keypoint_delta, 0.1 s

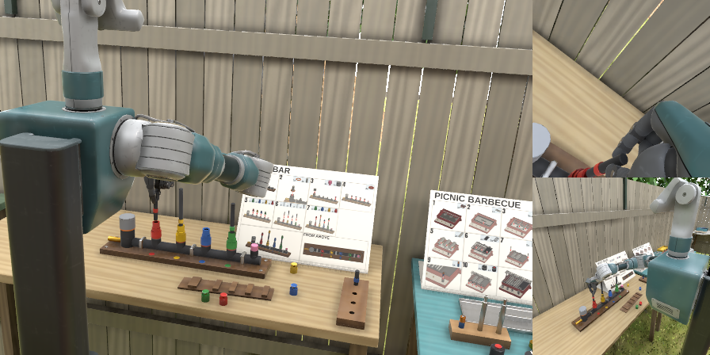R -303 556 1502, 1 100 4, 22 -4 97, 0, tips 16 37 124, 16 57 125, 7 45 63, -10 43 56, -22 42 51. Base. Camera 745, 2 30 95, 100 -5 0

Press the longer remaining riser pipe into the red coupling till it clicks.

R501504498501499501501499501t503530486i506471485m500499501r500500500l501499501 B500500500
